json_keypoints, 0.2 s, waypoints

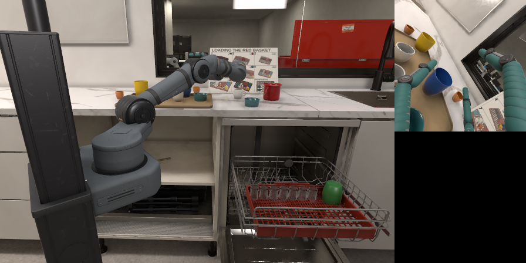R 603 445 866, -19 98 0, 0 0 100, 116. Base. Camera -113 -624 958, 55 77 -33, 81 -58 0
{"arm": {"points": [625.5, 326.8, 865.7, 603.0, 444.7, 797.9, 602.8, 444.6, 933.5]}, "base": [0.0, 0.0, 0.000]}

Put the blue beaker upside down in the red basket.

{"arm": {"points": [624.1, 325.2, 839.2, 601.4, 443.0, 771.3, 601.3, 443.1, 906.9]}}
